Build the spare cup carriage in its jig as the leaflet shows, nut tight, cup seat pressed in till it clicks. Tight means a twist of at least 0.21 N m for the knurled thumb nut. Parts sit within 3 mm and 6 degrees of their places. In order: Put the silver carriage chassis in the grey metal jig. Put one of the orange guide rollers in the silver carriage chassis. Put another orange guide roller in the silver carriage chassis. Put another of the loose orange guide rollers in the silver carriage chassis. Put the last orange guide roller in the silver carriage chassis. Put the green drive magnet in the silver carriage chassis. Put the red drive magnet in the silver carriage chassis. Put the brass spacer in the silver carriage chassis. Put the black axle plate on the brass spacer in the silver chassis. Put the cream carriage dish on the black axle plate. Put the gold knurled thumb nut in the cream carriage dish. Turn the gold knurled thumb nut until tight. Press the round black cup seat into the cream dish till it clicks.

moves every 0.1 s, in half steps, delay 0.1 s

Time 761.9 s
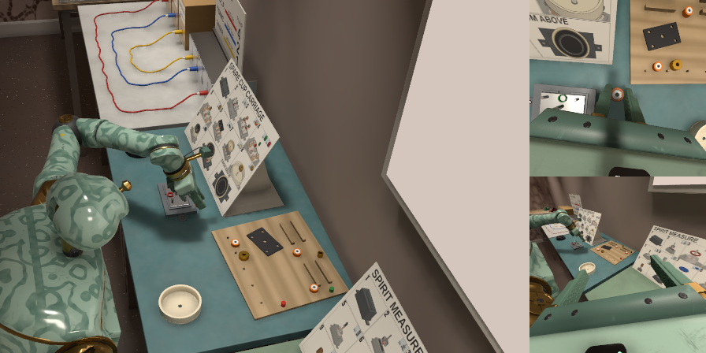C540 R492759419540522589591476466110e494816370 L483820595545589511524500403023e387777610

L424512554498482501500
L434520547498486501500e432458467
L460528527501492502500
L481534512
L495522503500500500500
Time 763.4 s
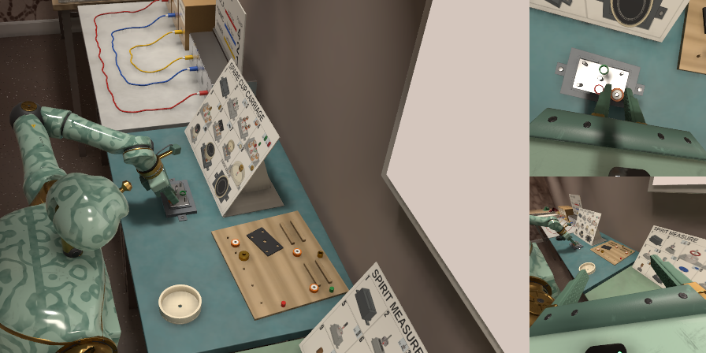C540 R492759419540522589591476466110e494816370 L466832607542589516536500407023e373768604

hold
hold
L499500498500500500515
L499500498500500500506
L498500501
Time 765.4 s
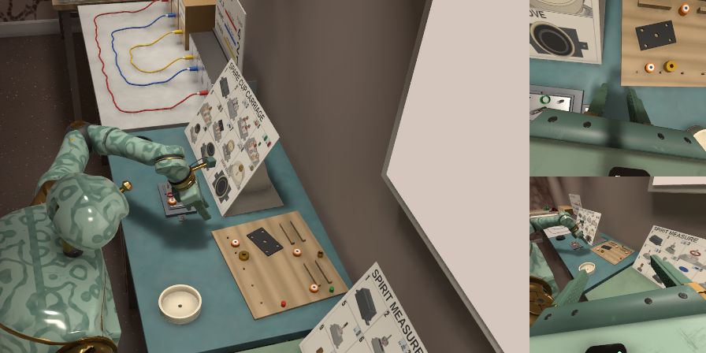C540 R492759419540522589591476466110e494816370 L495823582544589509521500402035e412789611

L561506447499510498500
L544504462501508497500
L525502478
L509500491
hold
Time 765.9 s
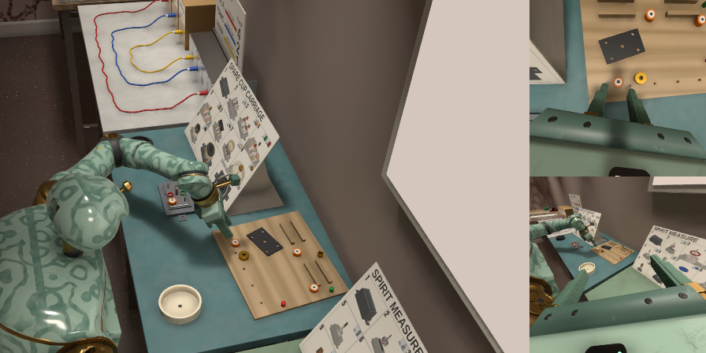C540 R492759419540522589591476466110e494816370 L508825571545589507514500401035e426792608

hold
hold
L511516499500500500497
L521532501
L523538502
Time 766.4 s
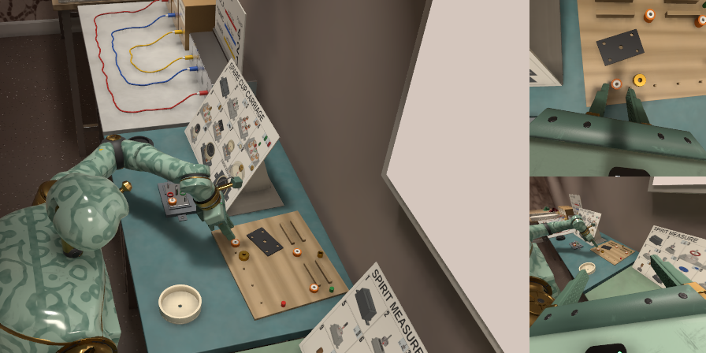C540 R492759419540522589591476466110e494816370 L510828571545589507514500401032e427794607

L519536502
L512532501
L507526501
L503514501
hold
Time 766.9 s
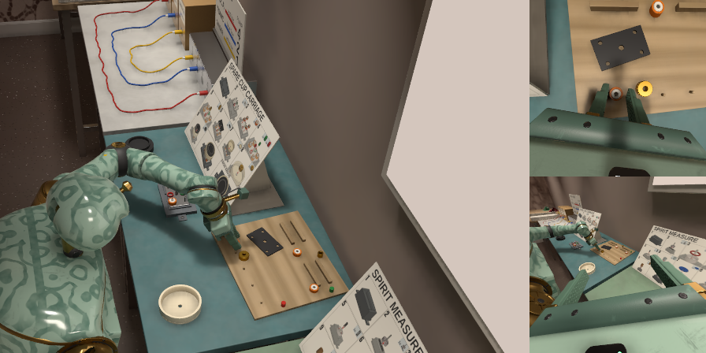C540 R492759419540522589591476466110e494816370 L514836572545589507514501401032e428798606

hold
L498498501500500500469
hold
hold
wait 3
L500476500
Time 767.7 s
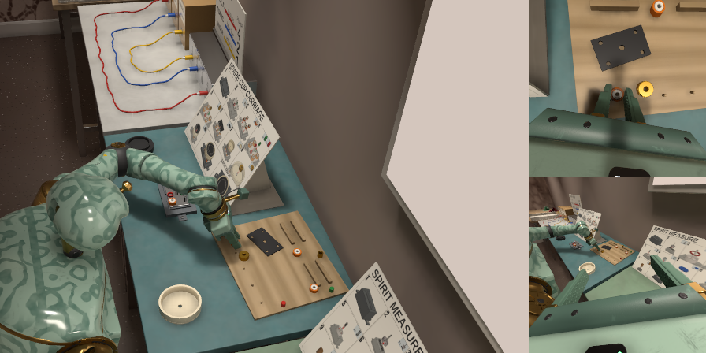C540 R492759419540522589591476466110e494816370 L514836572545589507514501401023e428798606

L498448501
L486426512500498500500
L472422528500492500500
L449450550500482500500
L428482570500474500500
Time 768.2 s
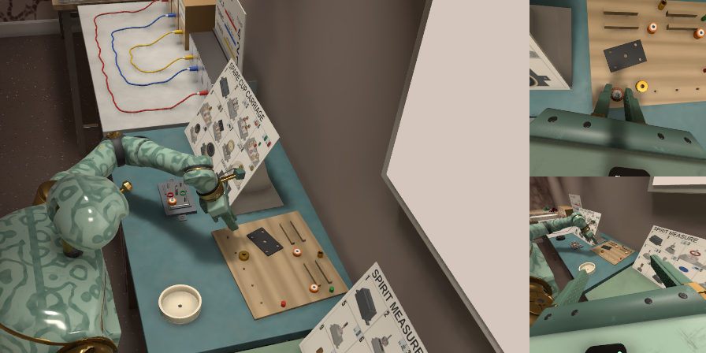C540 R492759419540522589591476466110e494816370 L507820578545589510521500402023e423790609

L421498578499470503500
L419500579499468503500
L419502579501468502500
L419502579501470502500
L424508575500470500500
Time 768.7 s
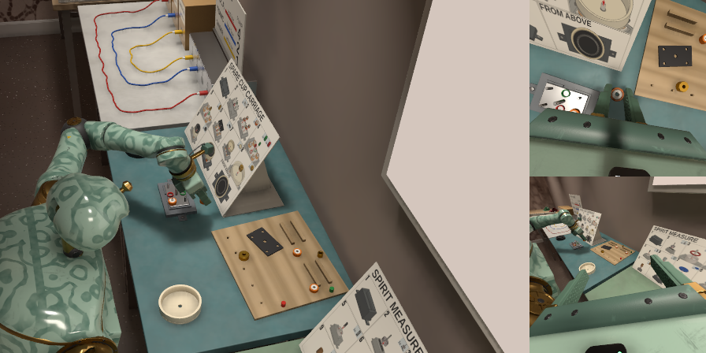C540 R492759419540522589591476466110e494816370 L485820600540589522549500413023e396782611

L434518565500474500500
L457530540501486502500
L480536517
L494524505
hold
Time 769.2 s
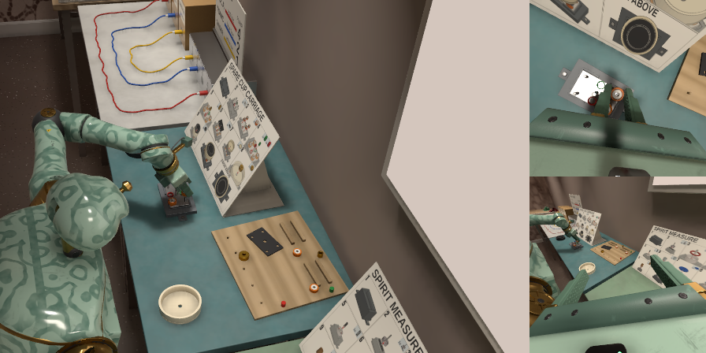C540 R492759419540522589591476466110e494816370 L475827610536589527559500419023e384776609

hold
L499506498
L500512500
L500516500
L499518498
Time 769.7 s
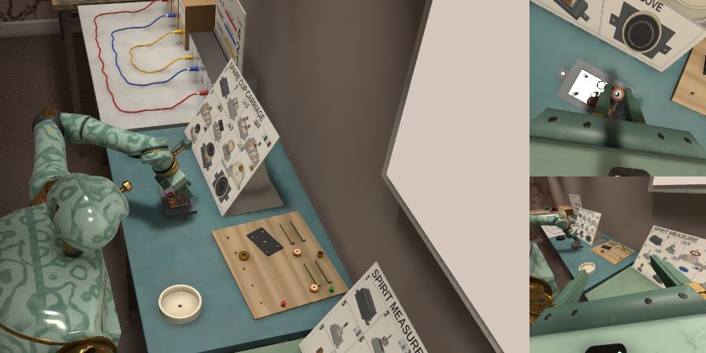C540 R492759419540522589591476466110e494816370 L475829610536589527559501419023e384776609

L499520498
L499520498
L500512500
hold
hold
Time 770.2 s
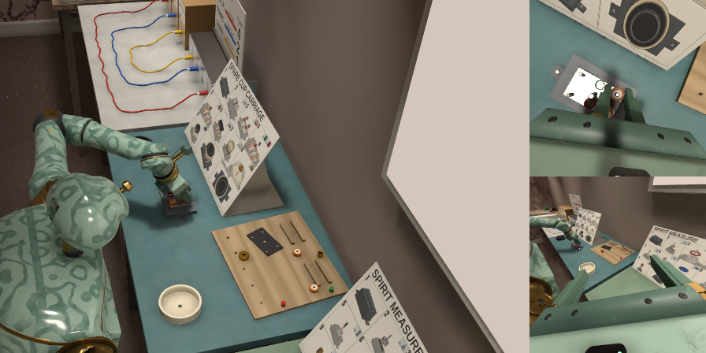C540 R492759419540522589591476466110e494816370 L475833610536589527559501419023e385777609

L500500500500500500515
L500500500500500500506
hold
hold
L500486500
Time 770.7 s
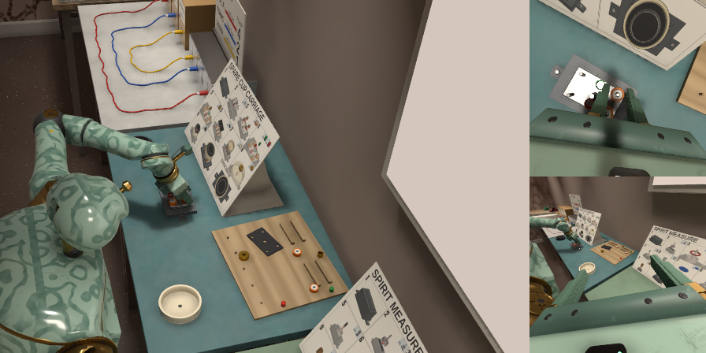C540 R492759419540522589591476466110e494816370 L475833610536589527559501419029e385777609

L500462500
L513446491
L539444476500504500500
L568458461499510498509
L586484452501512497500e596546512
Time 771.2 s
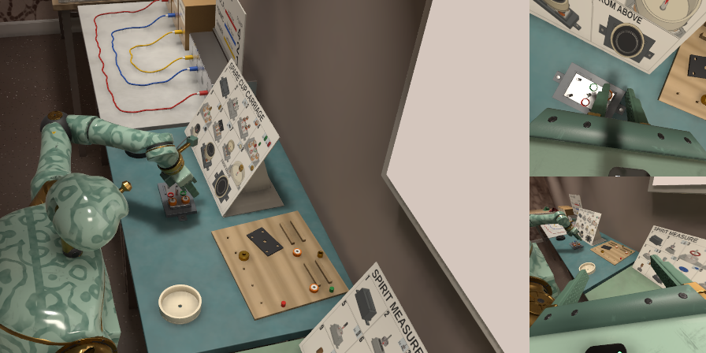C540 R492759419540522589591476466110e494816370 L484821605538589525556500417031e394781611

L592502447502514499500e607542504
L594504443501516497500
L596506442501516497500
L596506442501516497500
L594504443501516497500
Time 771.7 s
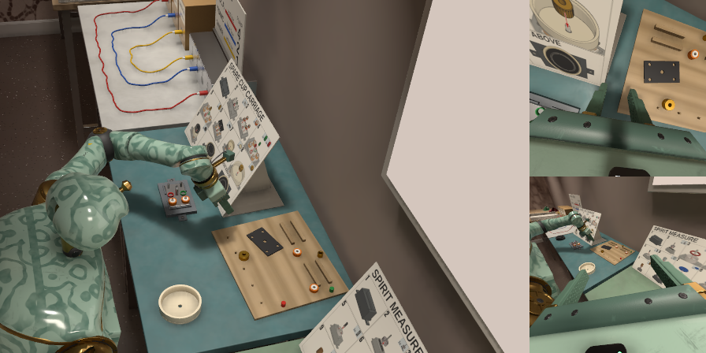C540 R492759419540522589591476466110e494816370 L510822590542588520543500410038e423791609

L594504443500516496500e593506471
L594506443500514496500e587492469
L594506443500514496500e583486465
L594504443500516496500e579488457
L589504446501516497500e573486454
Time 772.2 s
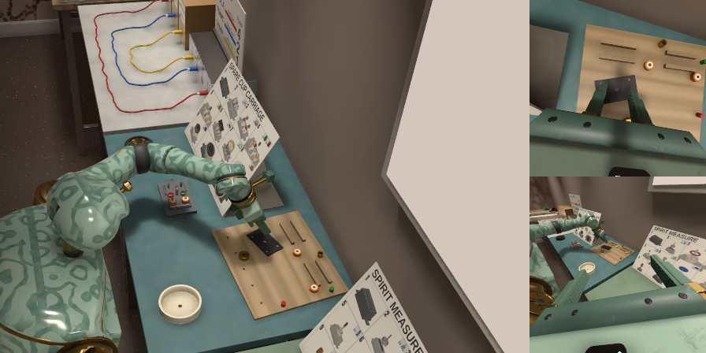C540 R492759419540522589591476466110e494815370 L537824574546588514530500404038e448789599

L577506452501514497500e561488458
L557504467500510496500
L533502481
L512500494
hold
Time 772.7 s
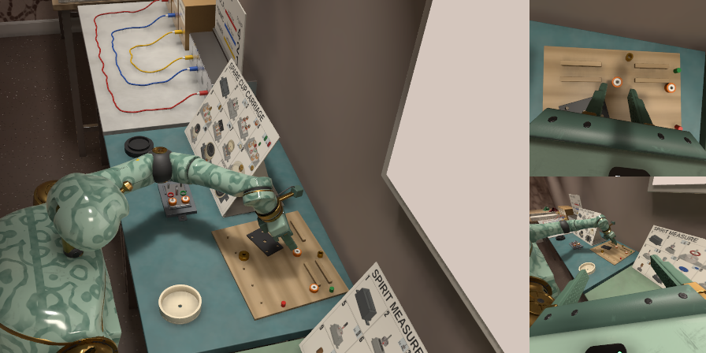C540 R492759419540522589591476466110e494816370 L550825566548587511522500403038e459788590

hold
hold
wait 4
L511514504
L521530505
L522536504
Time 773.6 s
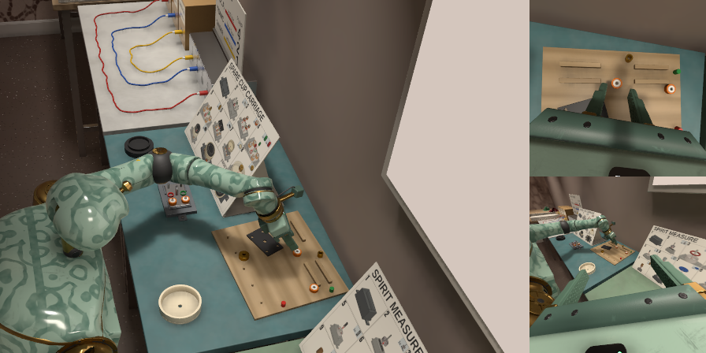C540 R492759419540522589591476466110e494816370 L552827567549587511523500403038e460790589

L520534503
L513530504
L508524503
L503512501
L499504498
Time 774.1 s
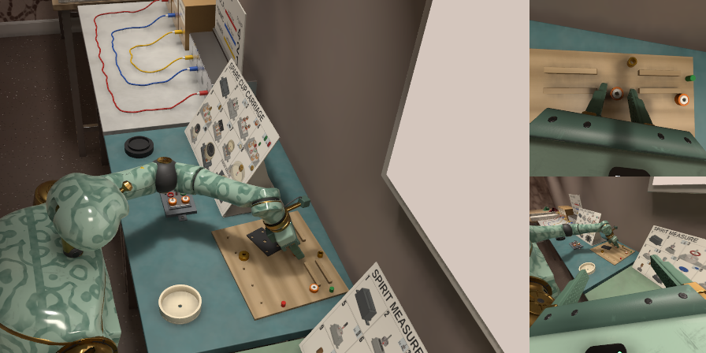C540 R492759419540522589591476466110e494816370 L556836568549587511522500403038e462794586

hold
L500498500500500500462
hold
hold
hold
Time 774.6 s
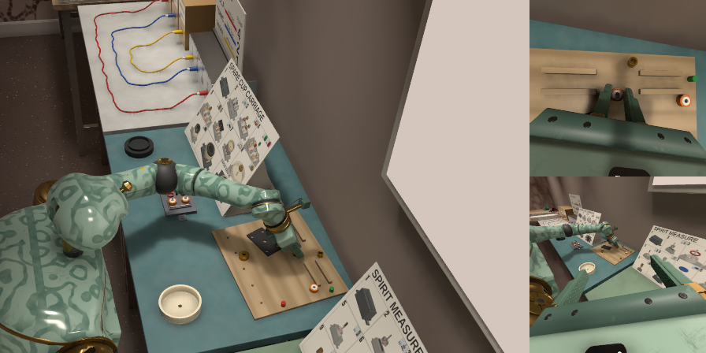C540 R492759419540522589591476466110e494816370 L556836568549587511522500403022e462794586

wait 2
L497476499
L496452500
L486430507
L468422516500498500500
L438444529500492500500
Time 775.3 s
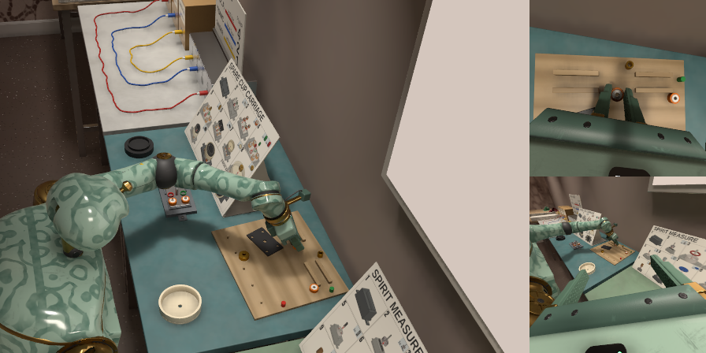C540 R492759419540522589591476466110e494816370 L554824569549586512523500403022e460786590

L414476543501486502500
L405494548499484503500
L403500547499484503500
L401502548501484502500
L400502551501482502500
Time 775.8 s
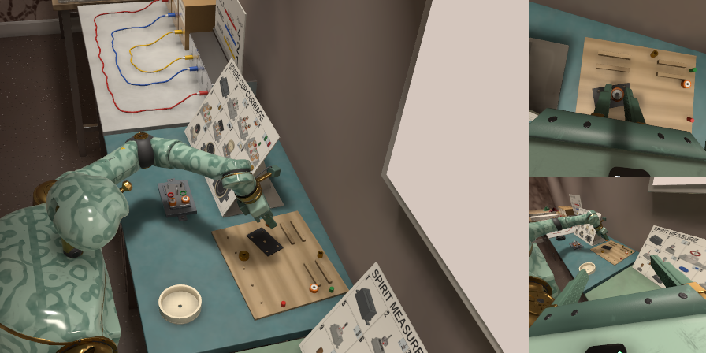C540 R492759419540522589591476466110e494816370 L530819580547586518535500406022e439784604

L402500550498482501500
L405500551498484501500
L404502553501484502500
L405502555501482502500
L407502556501482502500
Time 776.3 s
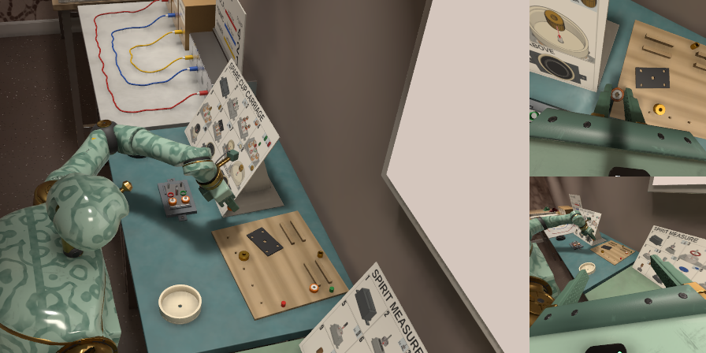C540 R492759419540522589591476466110e494816370 L504819594544586525550500413022e413782612

L406500559501484502500
L407500560499484503500
L410500561499484503500
L412500560500484500500
L414502560500484500500
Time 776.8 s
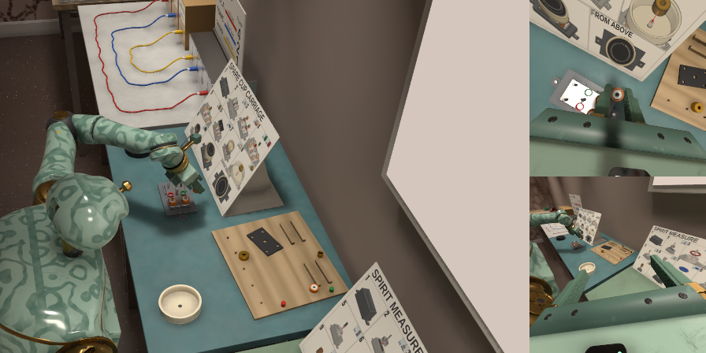C540 R492759419540522589591476466110e494816370 L479820611539587531563500422022e384776609

L418510555501484502500
L431518549501486502500
L455528532
L480532513500498500500
L495522503
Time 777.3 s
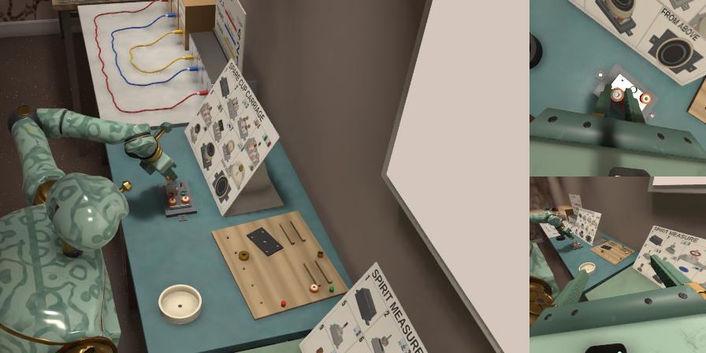C540 R492759419540522589591476466110e494816370 L461825623535587536571500429022e370770603

L498508501
hold
hold
L500506500
L502512499
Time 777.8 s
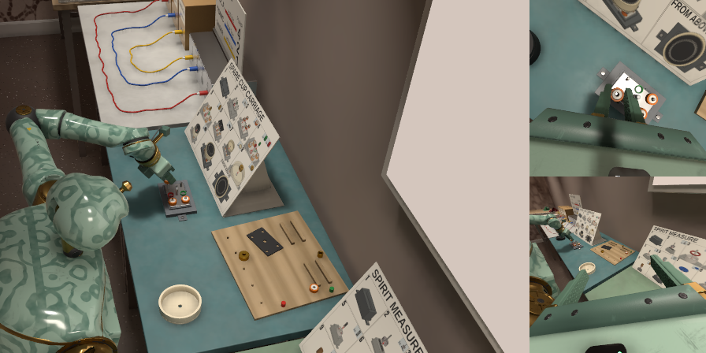C540 R492759419540522589591476466110e494816370 L461827623535587536571500430022e370770603

L502516499
L500516500
L500518500
L500520500
hold
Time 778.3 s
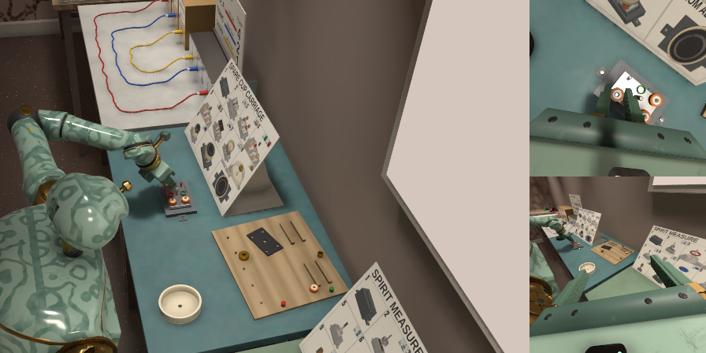C540 R492759419540522589591476466110e494816370 L461832623535587536571501430022e371771603

L499504498
hold
hold
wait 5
L500498500500500500514
L500498500500500500506
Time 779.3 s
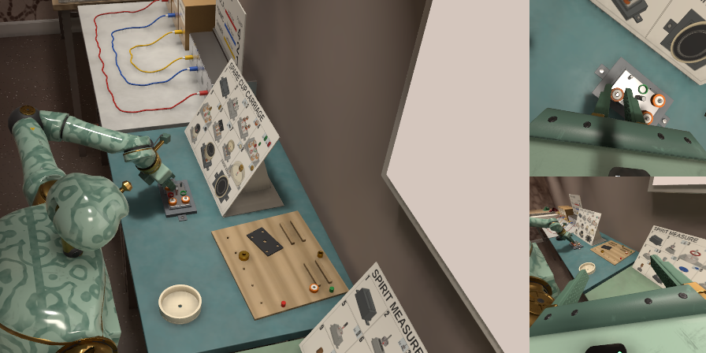C540 R492759419540522589591476466110e494816370 L461833623535587536571501430022e371771603

hold
hold
L499488498
L499466498e496504497
L501442497
